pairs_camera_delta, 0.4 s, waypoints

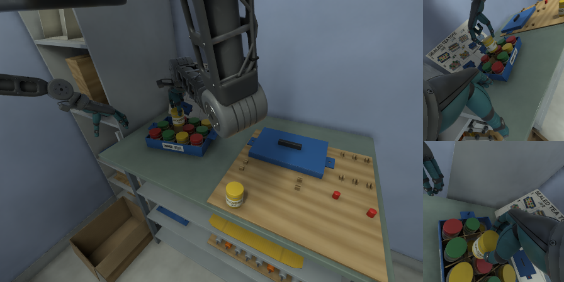R -147 -133 829, 5 81 59, -42 -52 74, 47, tips 15 15 124, 24 77 125, 7 76 125, -10 43 55. L -418 -46 807, 4 81 59, -86 33 -39, 96, tips 15 12 123, 21 -106 124, 4 -106 125, -13 -107 122. Base. Camera 532, -5 -81 -59

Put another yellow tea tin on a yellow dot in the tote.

R: position x=-24 y=+4 z=+29 rotation rx=-0.4 ry=-1.6 rz=-0.9 grip=-15 thumb thumb_x=+1 thumb_y=+15 thumb_z=-2 index index_x=-1 index_y=-8 index_z=-1 middle middle_x=+0 middle_y=-7 middle_z=-2 ring ring_x=+0 ring_y=-1 ring_z=+1 | L: position x=+0 y=+0 z=+0 | base forward=+0 left=+0 turn_left=+0.0
